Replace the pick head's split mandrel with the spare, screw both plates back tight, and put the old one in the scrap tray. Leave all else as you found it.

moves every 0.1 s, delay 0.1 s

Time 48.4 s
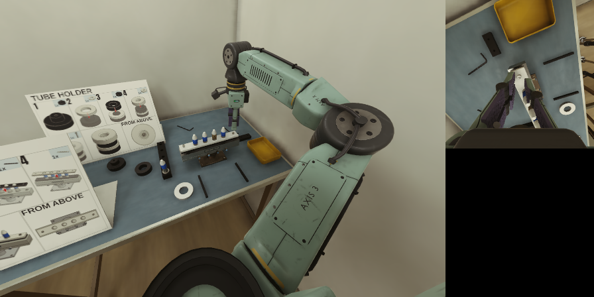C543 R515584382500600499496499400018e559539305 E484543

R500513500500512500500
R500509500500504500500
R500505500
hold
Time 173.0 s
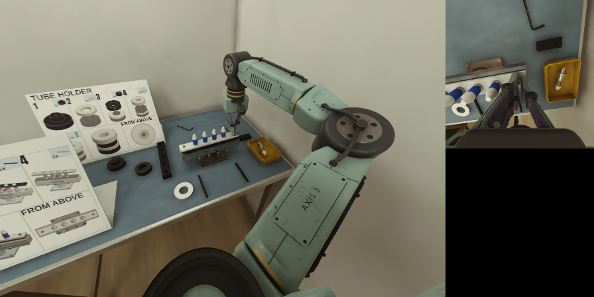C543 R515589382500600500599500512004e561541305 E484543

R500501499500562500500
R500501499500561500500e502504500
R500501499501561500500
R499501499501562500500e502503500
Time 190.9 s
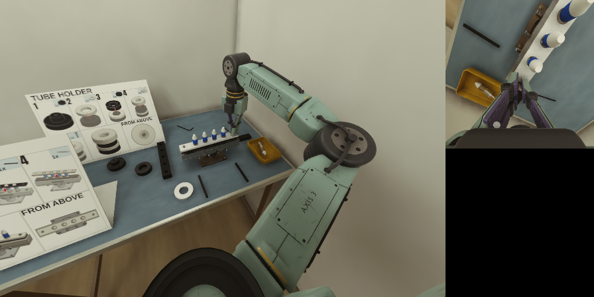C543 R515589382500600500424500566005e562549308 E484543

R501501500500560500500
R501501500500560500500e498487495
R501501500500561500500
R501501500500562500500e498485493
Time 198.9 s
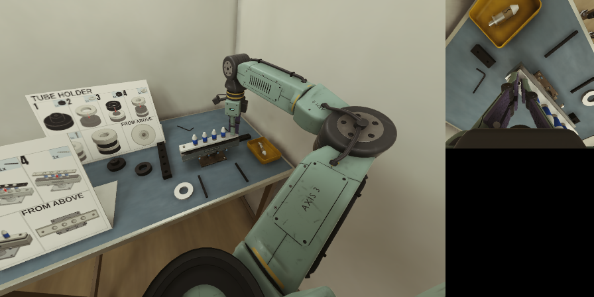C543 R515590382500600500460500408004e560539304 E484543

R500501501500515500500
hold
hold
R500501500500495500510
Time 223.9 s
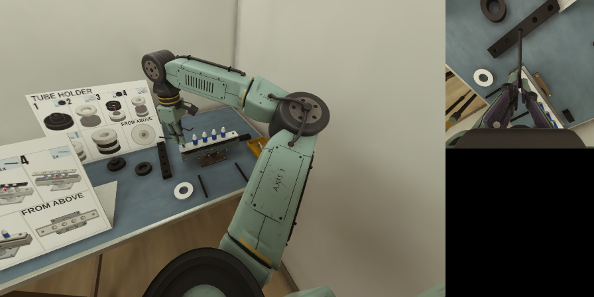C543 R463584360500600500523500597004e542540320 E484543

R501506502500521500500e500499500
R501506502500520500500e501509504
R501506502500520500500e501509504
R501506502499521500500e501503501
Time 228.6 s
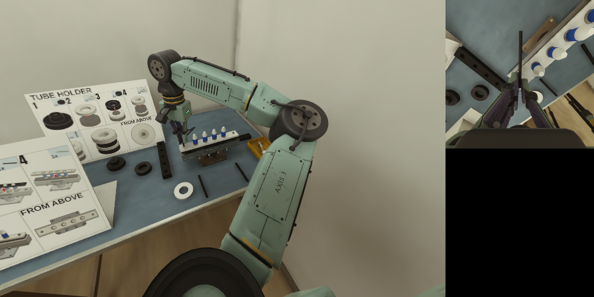C543 R466585361500600500596500470004e544545321 E484543

R498494498499447500500e498499501
R498494497499445500500e497497501
R499494497500447500500e497500502
R498499498500447500500e499499500
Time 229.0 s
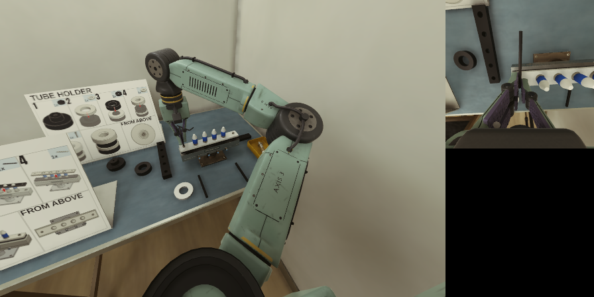C543 R465583361500600500590500543004e543547322 E484543

R497501499500447499500e497501502
R497500498500449500500e497502502
R498500499500454500500e499497499
R499500499500465500500
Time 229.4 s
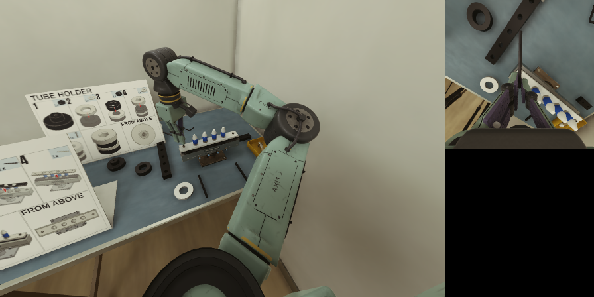C543 R464583360500600500537500593004e542547323 E484543

R499500499500477500500
R499501500500489500500
hold
hold
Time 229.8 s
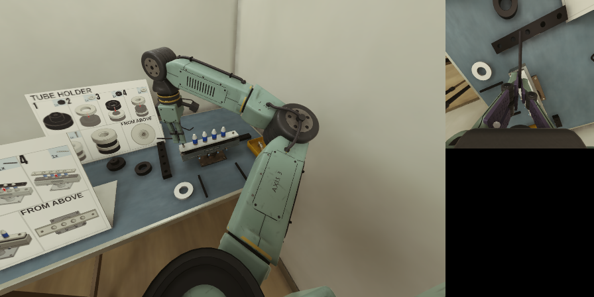C543 R464583360500600500500500600004e542548323 E484543

hold
R500500500500499500500
R500501499500498500500
R500503499500496500500e502500499
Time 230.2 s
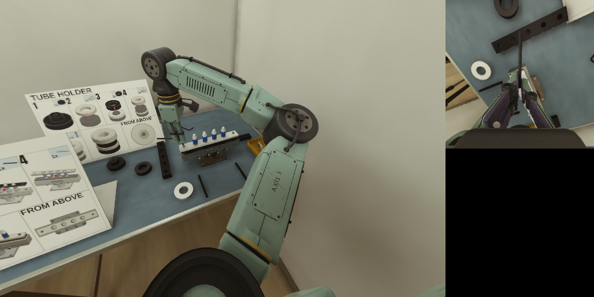C543 R464583360500600500499500600004e542548323 E484543

R500504500500494500500e501501500
R500504500500493500500e501503501
R500504499500493500500e501504501
R500505500500495500500
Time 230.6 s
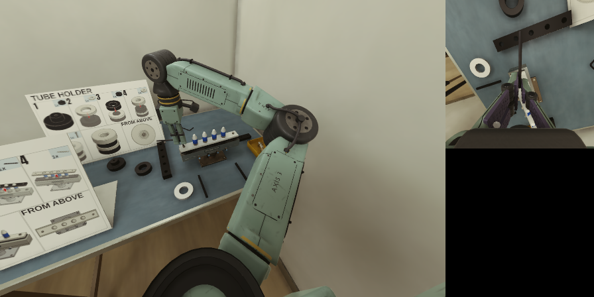C543 R464584360500600500491500600004e542549323 E484543

R500505500499496500500
hold
hold
R500505500500508500500
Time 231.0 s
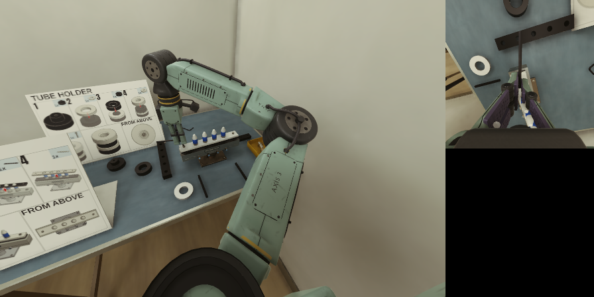C543 R464584360500600500486500599004e542549324 E484543

R500505501500516500500
R500505501500520500500
R500505502499521500500e501494497
R500505502499521500500
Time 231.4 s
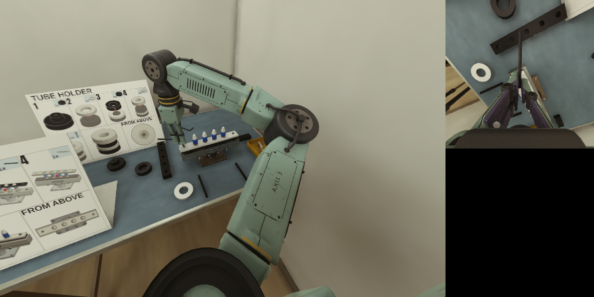C543 R464584360500600501508499600004e542548323 E484543

R500505502500521500500
R500505501500520500500
R501505501500520500500
R501505502500521500500e501494497
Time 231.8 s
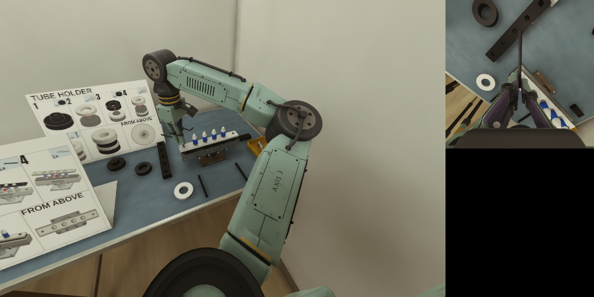C543 R464584361500600500536500593004e542545322 E484543

R501505502500521500500e501492496
R501505502499521500500
R501505502500521500500
R501505502500521500500
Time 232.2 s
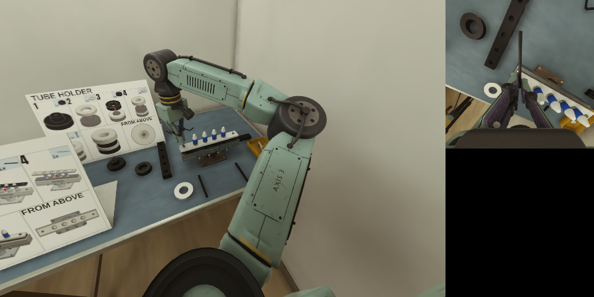C543 R464584361500600500562500579004e542542321 E484543

R501505501500521500500
R502505501500520500500e501494496
R502505501500521500500e501493496
R502505501500521499500e501493496
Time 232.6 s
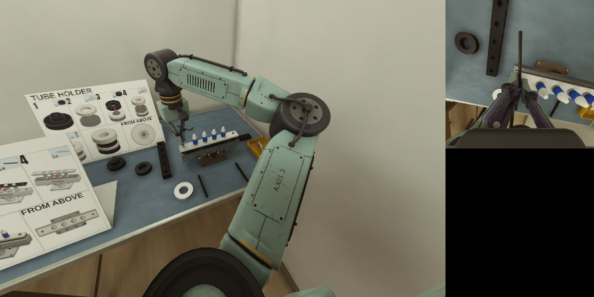C543 R464584362499600500581500558004e543540320 E484543

R502505501500520499500e500496498
R502505501500521500500e501506502
R502505501500521500500e502510504
R501504501500520500500e502504501
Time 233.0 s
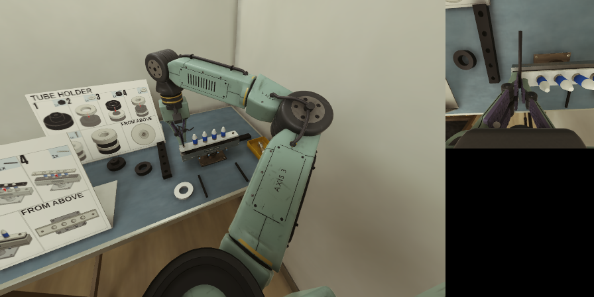C543 R465584362500600500595500532004e543539319 E484543

R501504501500521500500e501497498
R501504501500521500500e501495497
R501504501500520500500
R501504501500521500500e502506502
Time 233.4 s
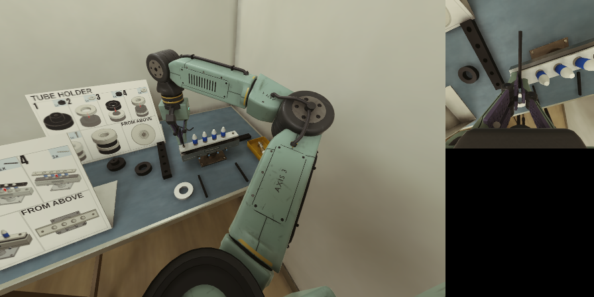C543 R465585362500600500600500504004e543539319 E484543

R502504501500521500500e503510503
R502504501500521500500
R502503500500520500500
R502502500500520499500
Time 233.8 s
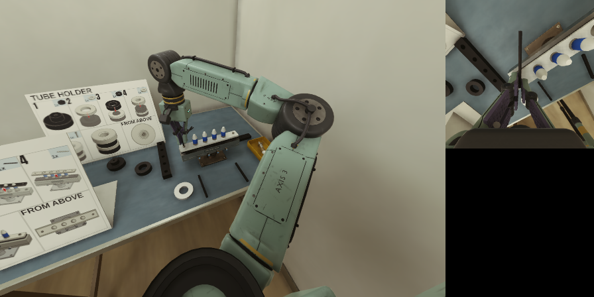C543 R466585362499600500597500474004e544540319 E484543

R502502500500520499500
R502502500500521499500e501503501
R502502500500520500500
R501502500500514500500e501505502
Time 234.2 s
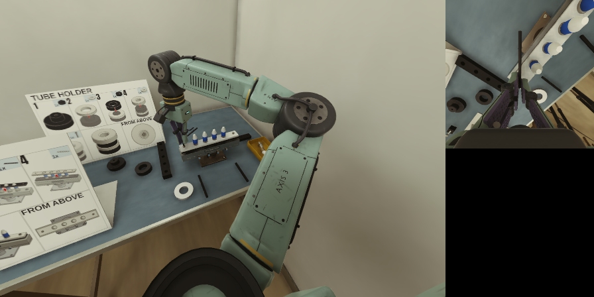C543 R466585362500600500586500448004e544539318 E484543

hold
hold
hold
R501502501500495500500
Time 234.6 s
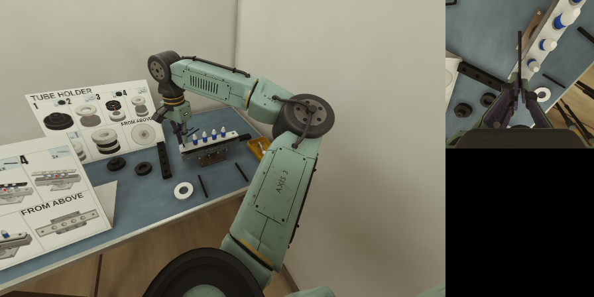C543 R466585361500600500581500442004e544540319 E484543

R501502501500490500500
R500502501500487500500
R500502501500487500500
R500502501500491500500
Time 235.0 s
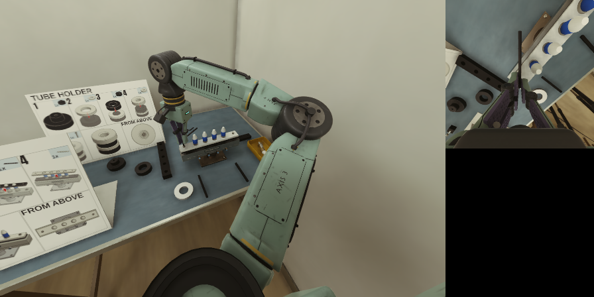C543 R466585362500600500589500454004e544542319 E484543

hold
hold
R500500501
R500499501500499499500
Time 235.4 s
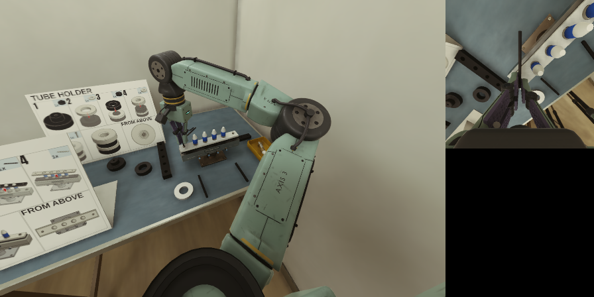C543 R466585362499600500591501459004e544543320 E484543

R500496500500494499500
R500494500501485500500
R499494499501471500500e499505503
R499494499500459500500e497507505
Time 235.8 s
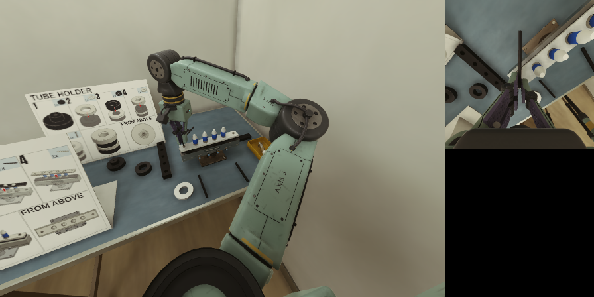C543 R466585361500600500596500473004e544544320 E484543

R498494498500450500500e497511506
R499494497499448500500e497503503
R499494497499446500500e497498501
R498498497500447500500e497503503
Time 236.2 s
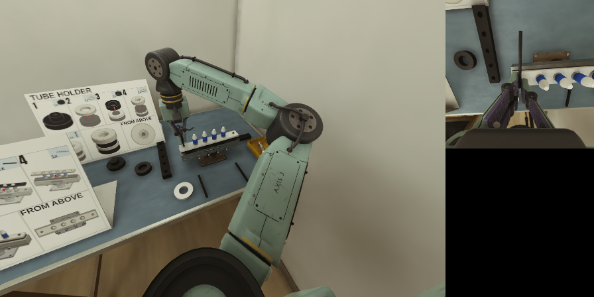C543 R465583361500600500591500542004e543547322 E484543

R497501498500447500500e499501501
R497501498500446500500e498499501
R497499498500448500500e498497500
R498500499500454500500e499496499
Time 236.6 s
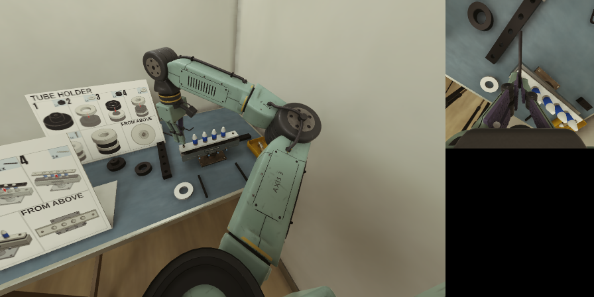C543 R464583360500600500535500594004e543547323 E484543

R499500500500466500500
R499500499500477500500
R499500499500489500500
hold
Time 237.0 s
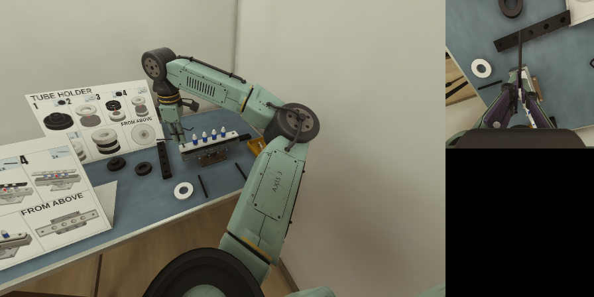C543 R464583360500600500492500600004e542547323 E484543

R500500500
R500500500500500500500
hold
R500501500500499500500
R500502500500498500500
R501503500500496500500e502500499
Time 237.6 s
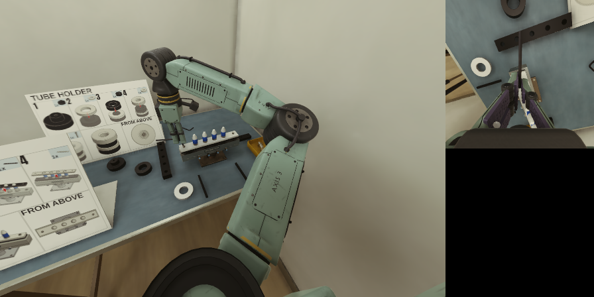C543 R463583360500600500490500599004e542548323 E484543

R501504500500494500500e502501499
R500504500500493500500e502503500
R500504500500493500500e501504501
R499504499500494500500
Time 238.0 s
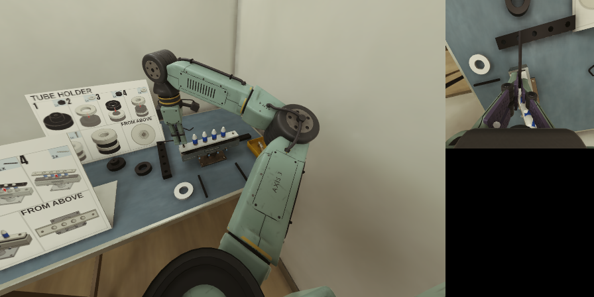C543 R464584360500600500482500598004e542548323 E484543

R499505499500496501500
hold
hold
R499505500499508500500
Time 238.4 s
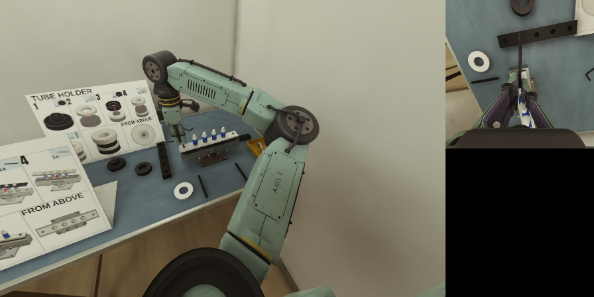C543 R464585360500600501477499597004e543549323 E484543

R499505501499516500500
R499505501499520500500
R499505501499520500500e501495497
R499505501500520501500e501494497
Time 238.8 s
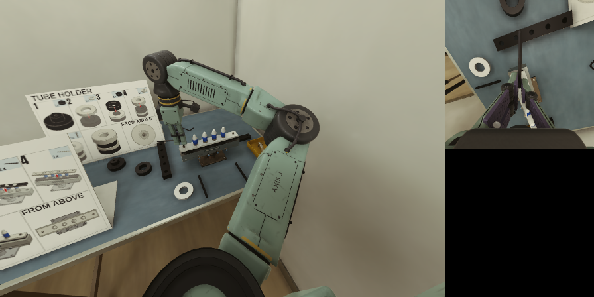C543 R464585360500600500494500600004e542548323 E484543

R499505501500521501500e501495497
R499505502500521500500e500496498
R499505502499521500500e500496498
R499505502499520501500
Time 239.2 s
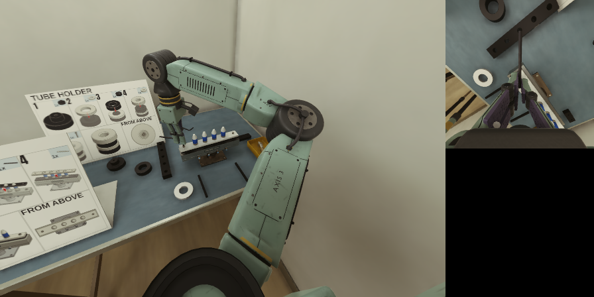C543 R464584361500600501523499597004e542544322 E484543

R500505502500520501500
R500505501500521500500
R500505502500521500500
R500504502500521500500e500493497
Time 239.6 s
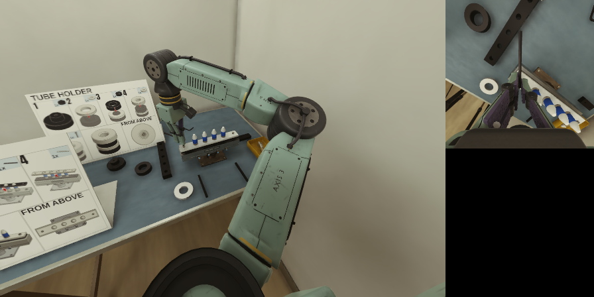C543 R464584361500600500550500587004e542542321 E484543

R500504502500521501500e501492496
R500504501501520501500
R500502501501520500500
R500502502500520500500
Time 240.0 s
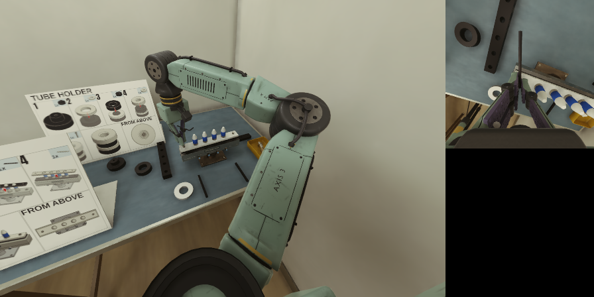C543 R464585361500600500573500568004e543540319 E484543

R501502502500521500500e500502501
R501502502500521500500e501508503
R501502502500521500500
R501502501500522500500
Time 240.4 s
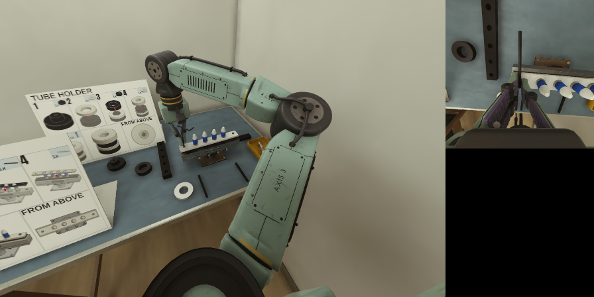C543 R465585362500600500589500545004e543540319 E484543

R501502501500522500500
R501502501500521500500
R501502501500521500500
R502502501499522500500e502504501
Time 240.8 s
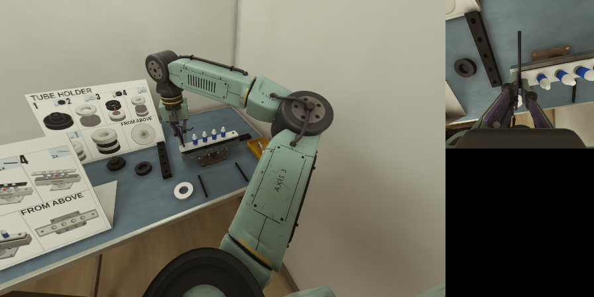C543 R465585362500600501598500518004e543539319 E484543

R502502501499522501500
R502502501499522501500
R502502501499522500500
R501502501499517500500
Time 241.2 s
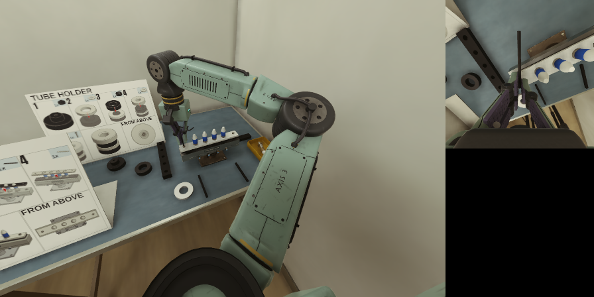C543 R466585362500600501599500490004e544539318 E484543

R501502501499513500500
R501502501499510501500
R501502501499509501500
R501502501499509500500e502504501
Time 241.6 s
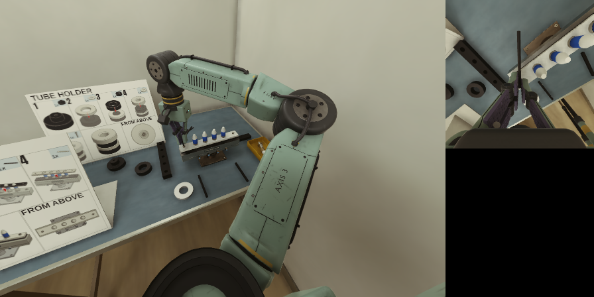C543 R466585362500600501596500473004e544538318 E484543

R501502501499510500500e502508503
R502502501499510501500e502510504
R502502501499509501500
R501502501499509501500e502506502
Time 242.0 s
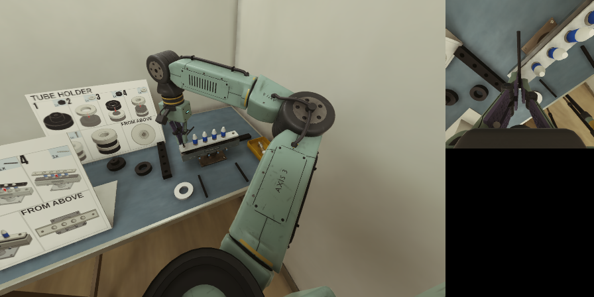C543 R466585362501600501593500464004e544540319 E484543

R501502501499510501500
R502502501499510501500
R502502501499510501500
hold
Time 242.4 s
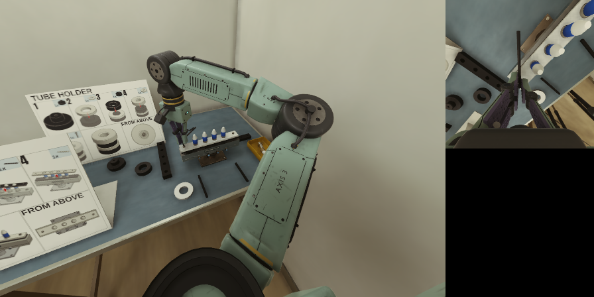C543 R466585362500600501590500456004e544541319 E484543

hold
hold
R501502501499498501500
R501502501499492500500
